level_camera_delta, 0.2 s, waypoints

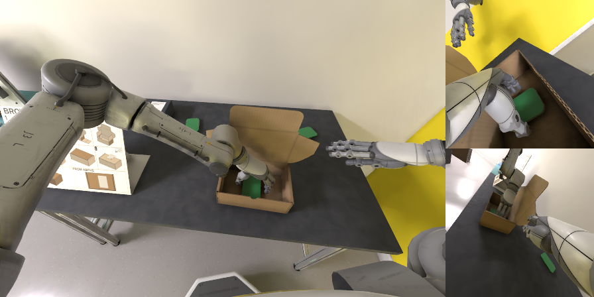R 421 453 304, -15 98 9, -85 -18 50, 39, tips 30 105 101, 29 155 105, 5 166 110, -19 156 105. L 108 574 327, 0 100 0, -99 0 17, 87, tips 10 1 134, 25 -103 135, 6 -102 136, -11 -104 132. Base. Camera 1454, 0 75 67, 100 0 0

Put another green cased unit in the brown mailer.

R500500500500500500499t500500500i500500500m500500500r500500501 L499465498500500500501t500500500i500500500m500500500r500500500 B500500500
